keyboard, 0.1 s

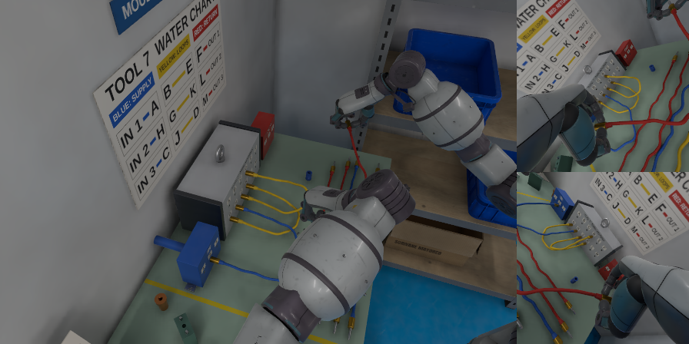R 274 771 915, 0 98 22, -100 -1 2, 1, tips 24 42 133, 28 71 135, 9 56 79. L 137 771 530, -15 98 -9, 69 4 -72, 1, tips 24 -43 133, 30 -71 135, 9 -56 79. Base. Camera 961, 0 73 68, 100 0 0

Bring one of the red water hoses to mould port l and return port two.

R> a8 r5 w1 i1 q2 x1 L> a4 r4 w21 k1 e4 x1
